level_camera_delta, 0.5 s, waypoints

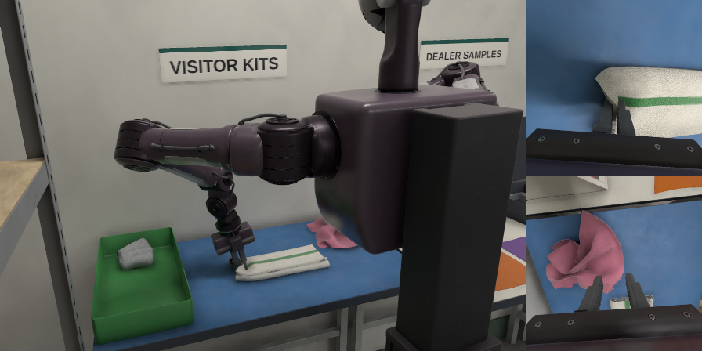R 267 486 1219, 0 100 0, 30 0 -95, 34. L -77 609 1070, 21 97 8, 92 -23 32, 7. Base. Camera 628, -1 30 95, 100 3 0

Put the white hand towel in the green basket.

R500500500 L450340508496442506499 B500500500
